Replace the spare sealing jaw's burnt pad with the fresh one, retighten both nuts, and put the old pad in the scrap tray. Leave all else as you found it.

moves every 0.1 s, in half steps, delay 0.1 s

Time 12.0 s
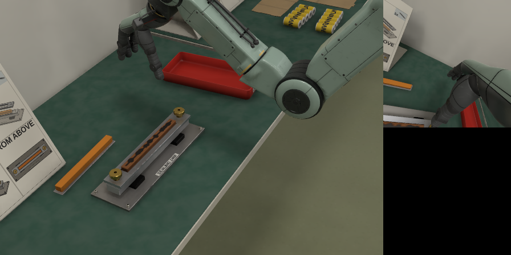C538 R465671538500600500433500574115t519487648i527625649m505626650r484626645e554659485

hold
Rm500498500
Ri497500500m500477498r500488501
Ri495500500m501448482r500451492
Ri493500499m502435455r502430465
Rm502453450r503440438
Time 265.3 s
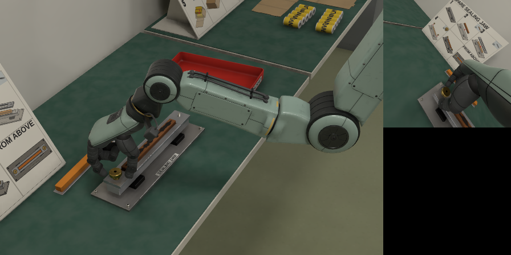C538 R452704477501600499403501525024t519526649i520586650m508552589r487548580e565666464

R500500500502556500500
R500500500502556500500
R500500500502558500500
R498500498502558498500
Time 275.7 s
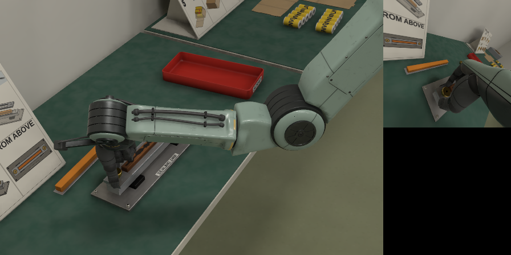C538 R452705477499600500498500600023t519527649i520586650m508552589r487549580e543653454

hold
hold
hold
Rt500502500i500498500
R500500500t500504499
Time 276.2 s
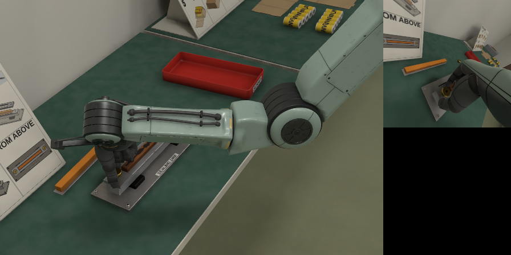C538 R452705477500600500500500600022t520527649i520585650m508552589r487549580e542653454

Rt501510498i501492499m500500497r500500498
Rt501515497i502487497m500500496r500500496
Rt501511498i501490498
R500500500t499495501i499505501m500500503r500500502
Rt499500500i499500500m500500503r500500503
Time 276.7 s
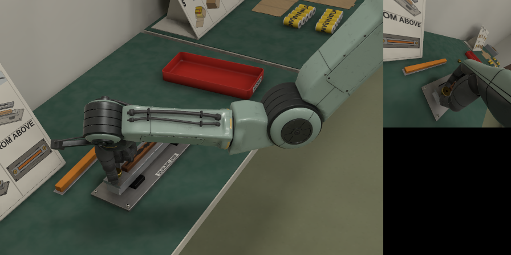C538 R452705477500600500500500600011t520535648i521578649m508552586r487549576e542653454

Rt500506499i501493499m500501499r500500499
Rt501513497i502486497m500500496
Rt501512497r500500496
R500500500500498500500t501513497i502488497m500500496r500500497
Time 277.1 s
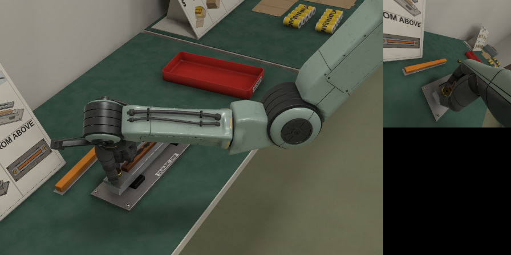C538 R452705477500600500500500600011t520535648i521577649m508552585r487549576e542653454

R500500500500494500500m500500496r500500497
R500500500500490500500m500500496r500500497
R500498500500488500500m500500496r500501497
R500500500500484500500
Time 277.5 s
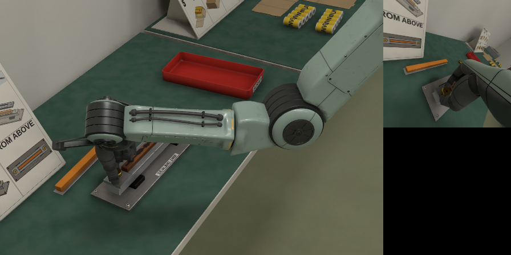C538 R452705477500600500495500600010t520536648i521577649m508552581r487549572e544654454

R500500502500480500500m500500497r500501497
R500500502500476502500m500501497r500501497
R500500500500474502500
R500500500500472500500
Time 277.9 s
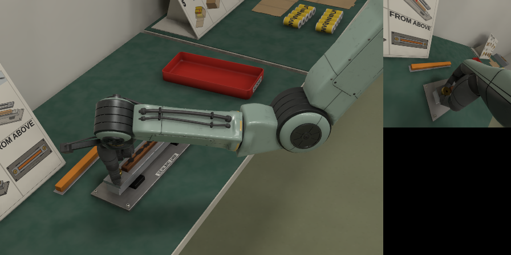C538 R452705477500600500479500598010t520535648i521577649m508553577r487550568e549657455

R500500500500472500500m500501499r499501499
R502500500500472500500
R500500500500472500500
R500500500500472500500
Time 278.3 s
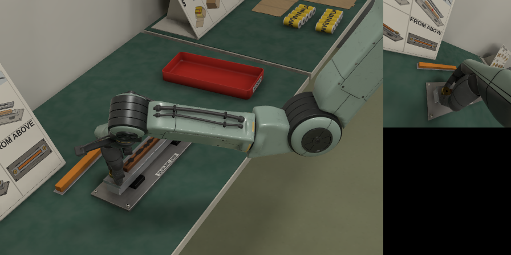C538 R452705477501600500458500591011t520535648i521577649m508554575r486551567e554661457

R502500500498472502500
R502500500498472502500
R500500500500472500500
R500500502500472500500
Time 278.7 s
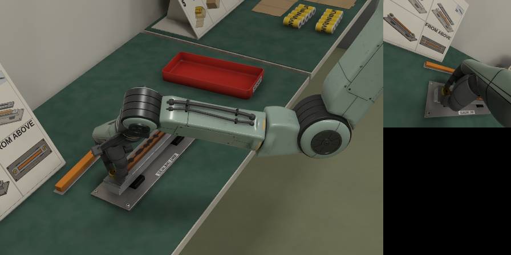C538 R452705477500600500440500580011t520536648i521577649m508554575r486551567e559663458

R500500502500472500500
R500500502500472500500
R500500500500474502500
R500500500500474502500
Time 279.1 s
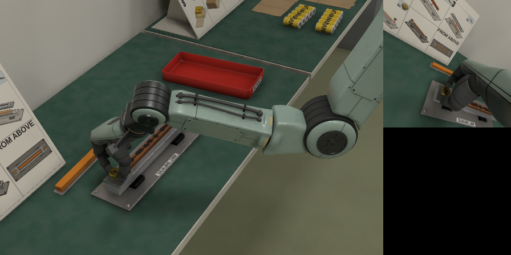C538 R452705477500600500424500565011t520535648i521577649m508554575r486551567e563665460

R502500500500472500500
R502500500498472500500
R500500500498472500500
R500500500500472500500
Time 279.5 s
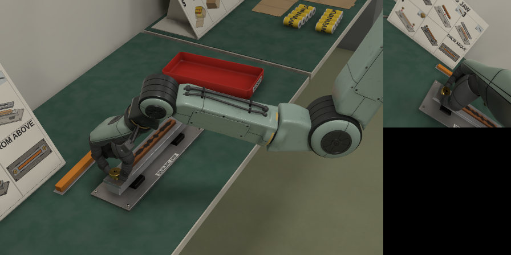C538 R452705477500600500412500547011t520536648i521577649m508554575r486551567e565666462

R502500500500472500500
R500500500500472500500
R500500502498472500500
R500500502498472500500
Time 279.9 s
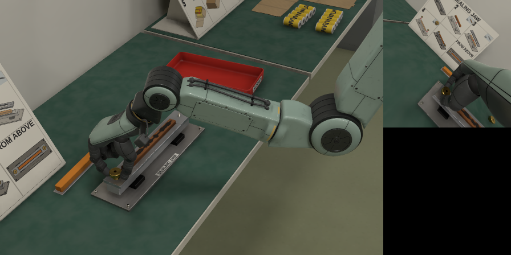C538 R452705477500600500404500527011t520536648i521577649m508554575r486551567e566666464

R500500500500474500500
R500498500500474502500
R500500500500472502500
R500500502500472500500
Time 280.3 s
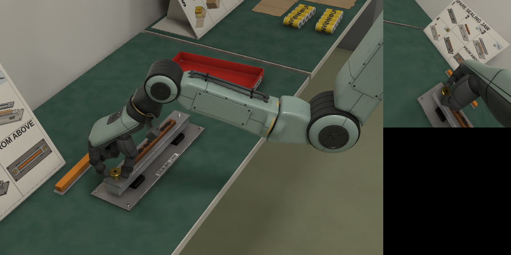C538 R452705477500600500400500506011t520536648i521577649m508554575r486551567e565666466

R500498500498472500500
R500498500498472500500
R500498500500472500500
R500498500500474500500
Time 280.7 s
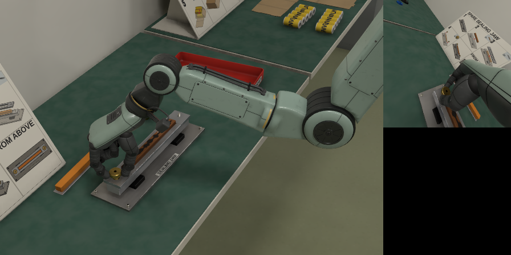C538 R452704477500600500401500484011t520536648i521577649m508554575r486551567e563665469

R500498500500476500500
R500496500500478500500
R500496500498480500500
R500496500498484500500
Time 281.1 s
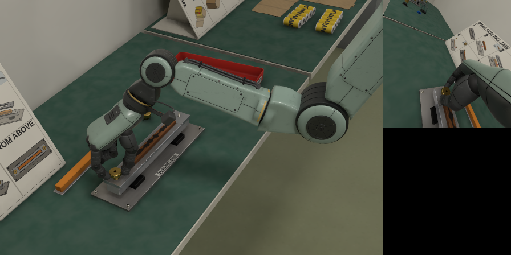C538 R452704477500600500406500467011t520536648i521577649m508554575r486551567e560663471

R500496500500490500500
R500496500500494500500t502513497
R502496500500496500500
hold
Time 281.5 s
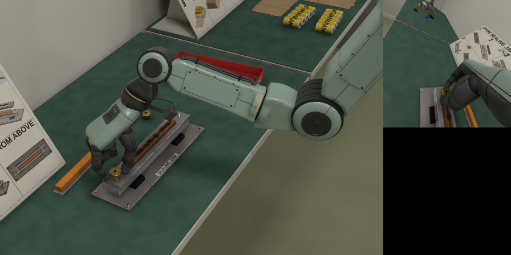C538 R452704477500600500408500460011t520536648i521577649m508554575r486551567e559663472

hold
hold
hold
R502498500
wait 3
Rt501508498i501492498
Rt500502500i500498500
R500498500t500499500i500501500
hold
Rt500499500i500501500
hold
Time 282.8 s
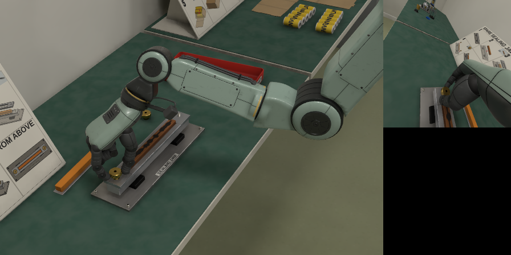C538 R452704477500600500409500459014t520534649i521580650m508554575r486551567e559663472

Rt500496500i499503500
Rt500493500i499506500m500499505r500498504
Rm500498509r500499506
Rt499496500m500498509r501499506
Rm500500507r501499507
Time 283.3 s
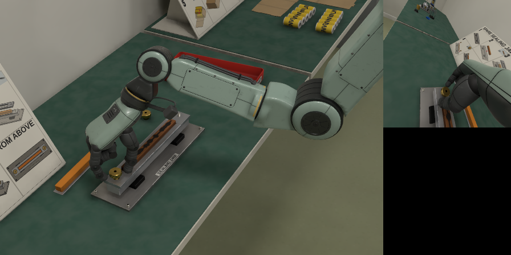C538 R452704477500600500409500459022t520527649i520586650m508552583r486550573e559663472

Rm499500506r500499506
R500500500500502500500m500500503r500499505
R500500500500510500500m500500503
R500498498500520500500
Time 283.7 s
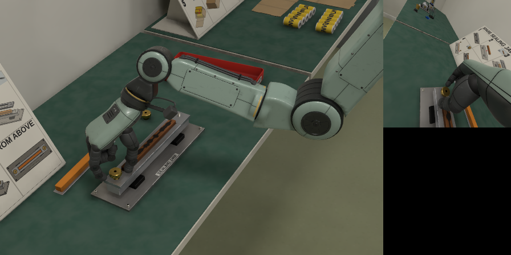C538 R452704477500600500407500462023t519527649i520586650m508552588r486549579e560663472

R500498500500528500500
R500498500500538500500
R502500500500548500500
R502500498500554500500
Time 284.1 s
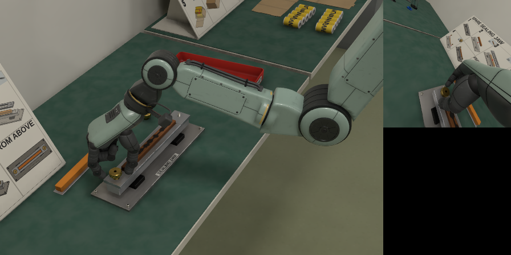C538 R452704477500600499400500490023t519527649i520586650m508552590r487549579e564665468

R500498498502556500500
R500498500502558500500
R498498500500558500500
R500500500500556498500
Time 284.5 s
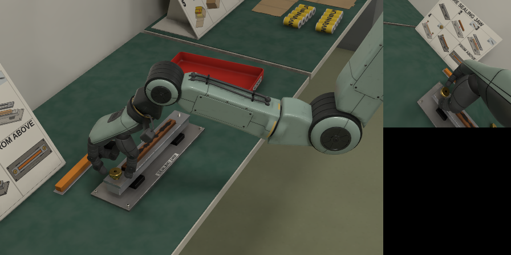C538 R452704477500600499406500534023t519527649i520586650m508552590r487549579e566666464

R500500500502556498500
R500500498502558500500
R500500498502558500500
R500502500502556498500
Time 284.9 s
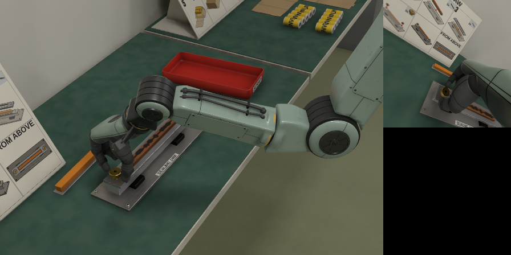C538 R452704477499600500430500571023t519527649i520586650m508552590r487549579e562664459

R498502500500556498500
R500502500500558498500
R500502500500558498500
R500502498500554498500
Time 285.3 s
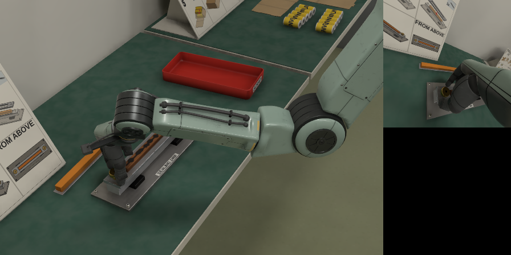C538 R452704477499600499467500594023t519527649i520586650m508552590r487549579e552659456

R500502500500546498500
R500500500500538498500
R500500500500528498500
R498500500500518498500
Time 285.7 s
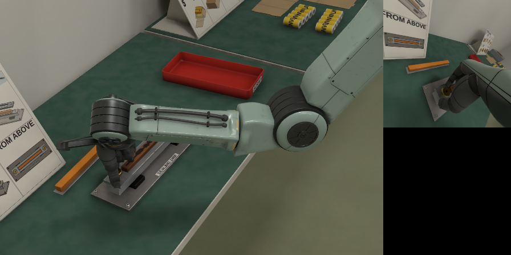C538 R452704477500600500496500600023t519527649i520586650m508552590r487549579e544654454

R500500500500510500500
hold
hold
hold
Rt500502500i500498500
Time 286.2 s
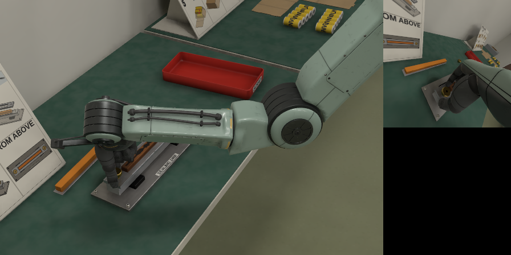C538 R452705477500600500501500600022t519528649i520585650m508552590r487549579e542653454

Rt500503500
Rt500501500i499500500
R500500502t500503500i500498500
Rt500506500i500494500
R500500500t500509500i501491500
Rt500510500i501489500
